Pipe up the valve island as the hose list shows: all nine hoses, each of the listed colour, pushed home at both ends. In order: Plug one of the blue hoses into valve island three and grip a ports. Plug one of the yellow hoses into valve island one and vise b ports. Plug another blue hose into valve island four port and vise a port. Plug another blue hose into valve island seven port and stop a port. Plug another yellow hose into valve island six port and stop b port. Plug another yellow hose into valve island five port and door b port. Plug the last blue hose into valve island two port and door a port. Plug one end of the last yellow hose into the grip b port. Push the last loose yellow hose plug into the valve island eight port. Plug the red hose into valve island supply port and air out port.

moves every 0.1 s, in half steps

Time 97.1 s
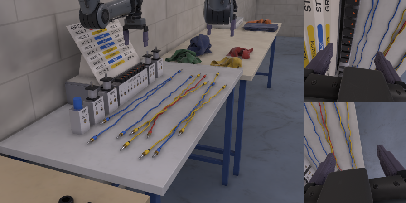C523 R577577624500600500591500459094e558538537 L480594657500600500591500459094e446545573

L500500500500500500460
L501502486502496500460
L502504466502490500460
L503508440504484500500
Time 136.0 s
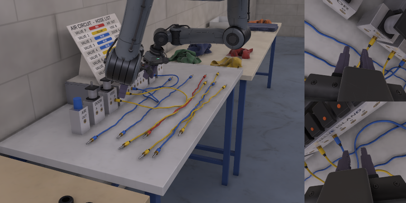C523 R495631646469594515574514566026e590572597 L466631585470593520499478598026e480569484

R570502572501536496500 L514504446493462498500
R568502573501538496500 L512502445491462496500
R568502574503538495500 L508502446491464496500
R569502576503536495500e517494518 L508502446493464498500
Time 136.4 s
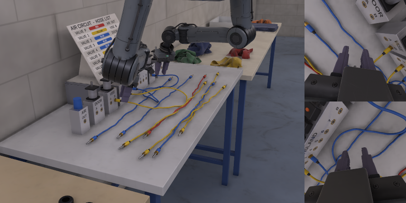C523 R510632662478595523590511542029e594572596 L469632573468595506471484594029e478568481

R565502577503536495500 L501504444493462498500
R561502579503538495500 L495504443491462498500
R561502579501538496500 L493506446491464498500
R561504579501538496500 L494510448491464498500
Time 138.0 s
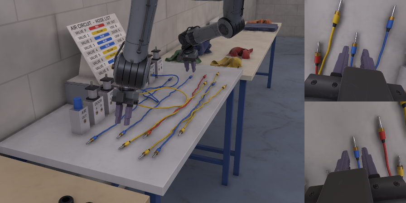C523 R554646713516594530589500454029e588565622 L469645543484594469410500544029e487570476

hold
hold
hold
L498500501
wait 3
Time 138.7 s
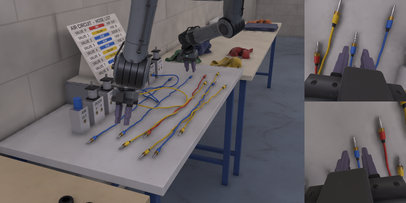C523 R554646713516594530589500454029e588565622 L468645543484594469410500544029e487570476

R496514493e504500501 L502516501
R494528485 L505530503502500499500
R497534488 L506536500501500498500
R496536495501498502500 L504536499
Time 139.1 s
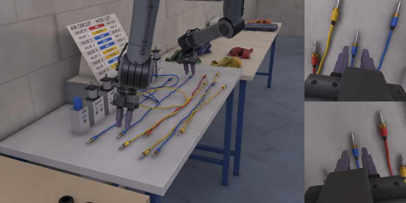C523 R553651711516594530589500455029e587566622 L469651543485594469410500544029e490571478

R498528499 L501530502
R499520498500500500500 L501520502
R500510500 L500510500
R500504500
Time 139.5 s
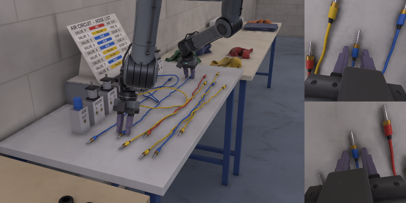C523 R553656711515594530589500455029e585565623 L469656544485594469410500544029e493572480

hold
R500500500500500500471 L500500500500502500471
hold
hold
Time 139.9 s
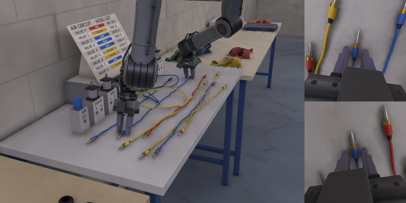C523 R553656711515594530589500455025e585565623 L469656544485594469411500545029e493572480

hold
hold
hold
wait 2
R500478500500498500500 L500482500
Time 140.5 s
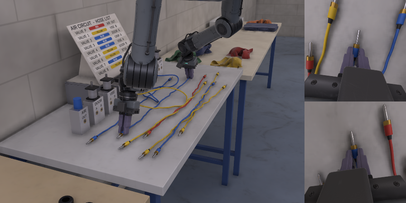C523 R553656711515594530589500455012e585565623 L469656544485594469411500545012e493572480

R498456499500492500500 L500464500500504500500
R492446488500482500500 L499460502500516500500
R485442477500472500500 L497462505500528500500
R478446467500466500500 L498466507502532499500
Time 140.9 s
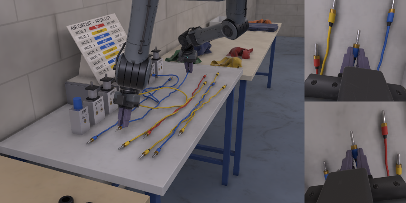C523 R551644708511594533594501467012e592567618 L469647544481594472417500555012e487570476

R472454460500466500500 L498468509502532499500
R466464453498466499500 L497470513501532502500
R463468450498464501500 L496472516501532502500
R463472448500464500500e521502469 L497474519502534499500
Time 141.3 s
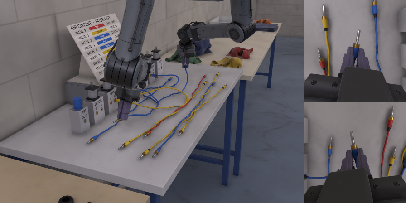C523 R544635699502594534600500494012e597569610 L468641547474594478433499574012e481568473

R466478443500464500500e520500474 L500476523502534499500
R464482444500464500500 L501478527502532499500
R462484444498466501500 L500482529502532499500
R459486443498466501500 L500484531502532499500
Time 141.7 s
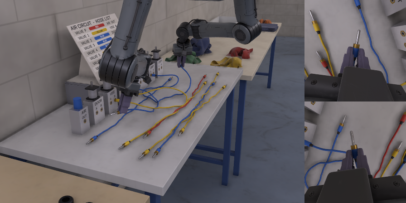C523 R536631686493594533598500521012e601569604 L469636553470594487454498589012e477567473

R457488443500464500500 L498486532501532502500
R455492444500464500500 L501490533502534501500
R456496446500464500500 L499492535502534499500
R454500446498464501500 L499496535502532499500
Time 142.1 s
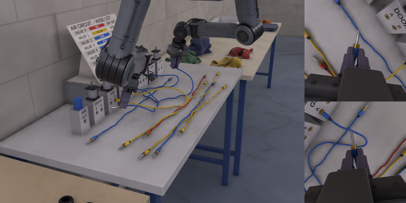C523 R526629673484594530588500547012e602569600 L468633560467594496478497598012e476566474

R453502449498466501500 L499498535502532499500
R449508452500466500500 L497500534502534499500
R447512452500464500500 L494504533502534499500
R448516454500464500500 L495508535502532501500
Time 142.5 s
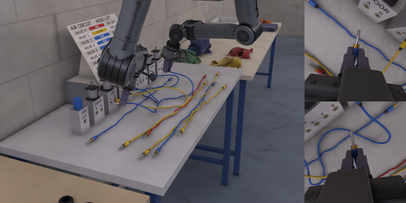C523 R515630663477594525572500569012e601569601 L468633568467594505504496600012e477567476

R447522457499464502500 L494510533502532501500
R446524463499466502500 L494510531500532500500e498502509
R447526465500466500500 L493514529500532500500e498502509
R453524472500470500500 L491514527502532499500
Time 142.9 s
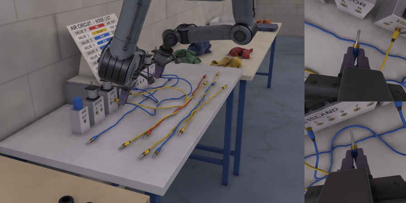C523 R503635654470594517551500586012e597569606 L466636575469594514528495596012e476567478

R467520480500478500500 L496516524502528499500
R484512488500488500500 L500510515502516499500
L499502504500506500500
hold
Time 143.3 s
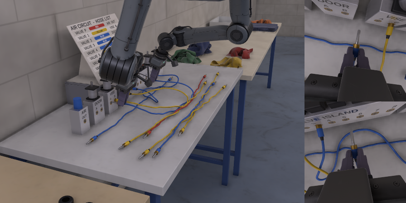C523 R499638651469594514542500591012e594569608 L466638578471594519541494591012e477568479

hold
R492502488 L504502513
R486506473 L510504528
R480510464 L514508542
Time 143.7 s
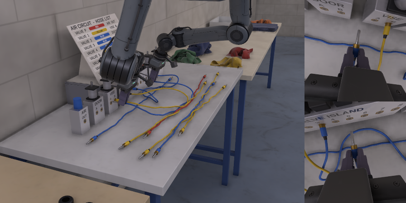C523 R497639648469594514542500591012e594570608 L467639581471594519541495591012e477568482

R475516461 L513514546
R472524474 L500522539
R473528491 L489528526501500502500
R474520503 L481522516
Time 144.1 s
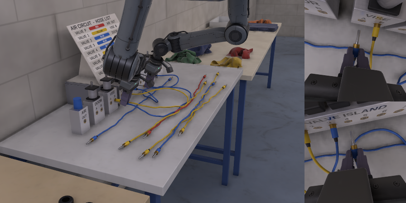C523 R491644643469594514542500591012e591570608 L467643589471594518541495591012e478568492

R477510508498500501500 L478510512
R480502510 L480502510
R484500509 L481500507
R483498507 L485500506
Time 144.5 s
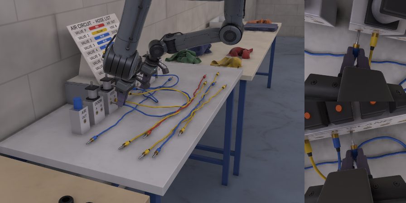C523 R487645644469594513542501591012e585570610 L462645592470594519541495591012e477568494

R483498507501500502500 L485498506
R482498509 L481496507
R484496509501500502500 L483496507501500502500
R478496510 L478498510
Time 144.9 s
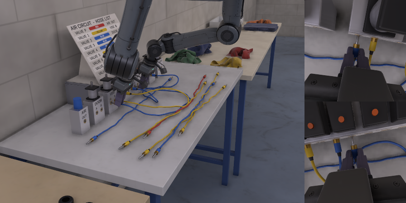C523 R485645645469594513541501591012e583570611 L460645593471594519541495591012e477568496

R473494514501502504500 L474496511
R467490515502502508500 L472494512502498501500
R469490515504500507500 L474492511503498503500
R462488519505500509500 L468492513504498505500
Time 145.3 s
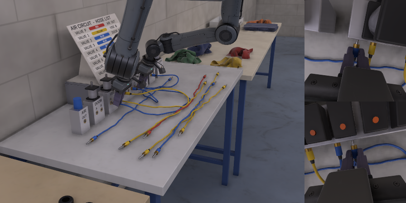C523 R483645646468594514541501591012e580570611 L459645593471594518541495591012e477568497

R456486521 L461490515
R451486524 L457488516504498505500
R447486525 L451488518504498507500
R462488519 L453488517
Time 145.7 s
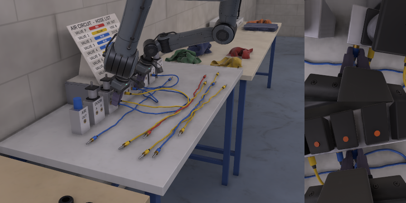C523 R480645647468594513541501591012e577570612 L456645594470593519541494591012e476567498

L455488517
L457488516
hold
hold
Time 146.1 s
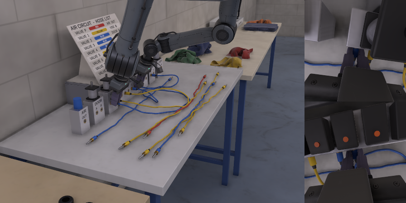C523 R480645647468594514541501591012e577570612 L456645595471594519541495591012e476567498

R480496510501502504500 L475494509503498503500e488494501
R493502504500502500500 L493498504501500502500e495498497
R504502499 L504500499501500502500
R511502495 L511500495
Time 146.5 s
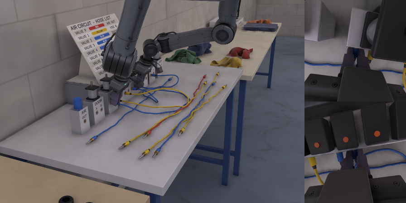C523 R480645647468594514542501591012e579570612 L456645595471594519541495591012e476568498

R511502495500500500500 L511500493
hold
R505504496 L505500496
R502504499 L502500499
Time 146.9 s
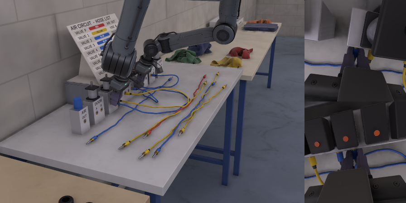C523 R480645647468594514542501591012e579570612 L456645595470593519541494591012e476567497

L500500500
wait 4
L504500499
hold
hold
R504502499499500498514 L504500499500500500514
hold
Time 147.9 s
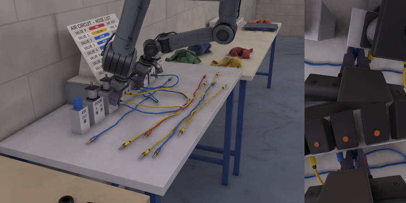C523 R480645647468594514542501591012e579570612 L456645595470594519541495591012e476567497

hold
hold
hold
hold
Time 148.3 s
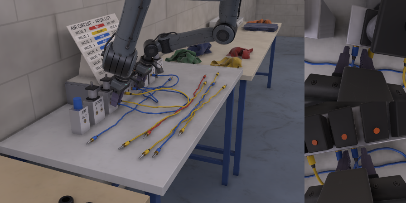C523 R481645647469594513542501591026e579570612 L457645594470594519541495591026e476567497

R500490500 L501492498
R506474498 L505476496
R512454492500504500500 L511456489500496500500
R520436488500512500500 L518440476499488498500
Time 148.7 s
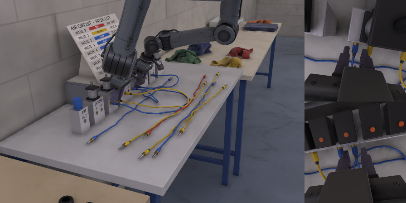C523 R482639647469594514543501590026e581570610 L458639593470594519540494591026e477568495

R526424482500520500500 L524436458498480499500
R530416479500528500500 L527440441498472501500
R533412476499532498500 L530448427498466501500
R536412473499532498500 L533458416498466499500
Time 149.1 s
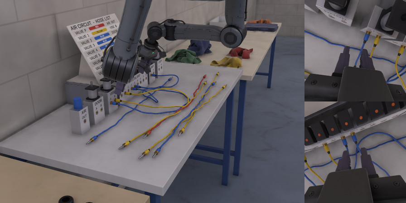C523 R488621642472594520559501580026e586572600 L464626581468594512521495598026e477568484

R538414471500532500503 L531466419498468501503
R539416468500532500500 L529474426498470501500
R537422469499532498500 L523482440500476500500
R538432471499528498500e513498488 L518492453499482498500
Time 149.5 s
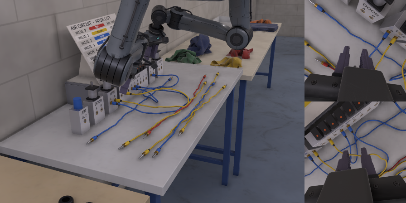C523 R497602636478594526577501564027e591572594 L470619565466594505500495600029e474565473

R534448474499522498500e514498492 L513496472498488499500
R529468476500518500500e516498498 L507500488
R519484485500512500500e515498500
R509494493
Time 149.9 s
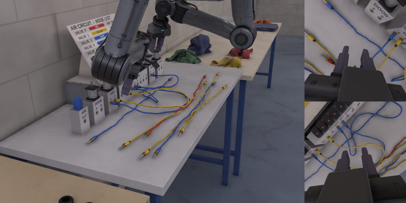C523 R503594631481594528585501553029e595572592 L472619561467594502495496600029e473565471

hold
hold
hold
B501500499
B502501491
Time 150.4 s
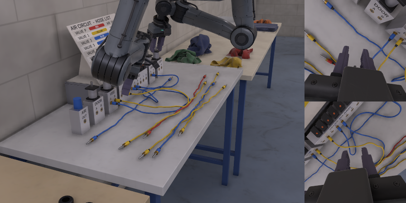C523 R503594631482594528585501553029e595572592 L472619561467594502495496600029e473565472

B504502477
B506503462
B509503449
B511504439
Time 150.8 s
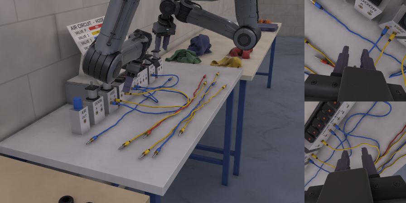C523 R511594636485594530590501543029e598572588 L472619570467594505505496600029e464565481

B512504433
B512504432
B512504435
B510504442
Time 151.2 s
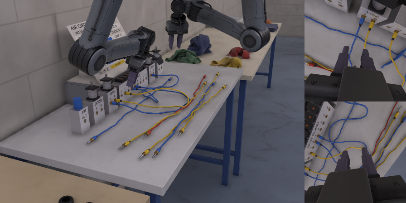C523 R528594644491594533597501524029e603572579 L477619588469594512526496597029e450565502

B508503453
B506502466
B503501482
hold
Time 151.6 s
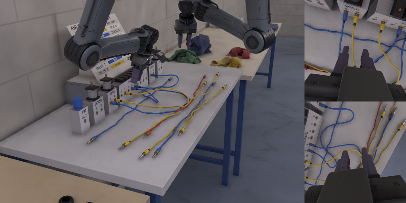C523 R538594647495594533599501513029e605572574 L480619596470594515536496593029e445565514

hold
hold
hold
hold
